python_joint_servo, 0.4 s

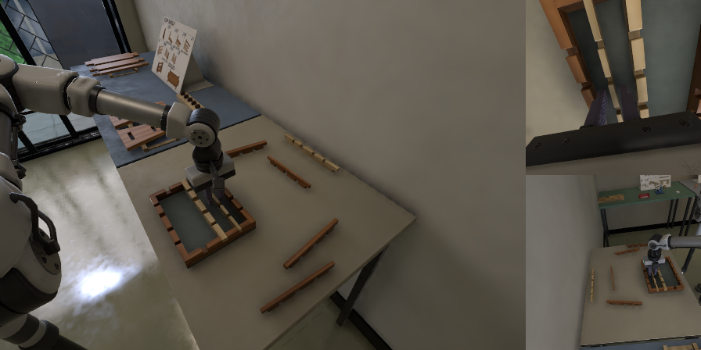R joints -87 105 102 128 87 73 53, 579 170 36, 0 3 -100, -100 5 0, 22. Torso joints 608. Base. Camera 391 -282 542, 46 59 -67, 78 -62 -1
arm.servo_j([-1.523, 1.824, 1.788, 2.238, 1.525, 1.269, 0.933])
arm.gripper.move(0.022)
torso.move(0.608)
base.move(0.000, 0.000, 0.000)

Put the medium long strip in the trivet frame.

arm.servo_j([-1.538, 1.852, 1.737, 2.241, 1.471, 1.292, 0.948])
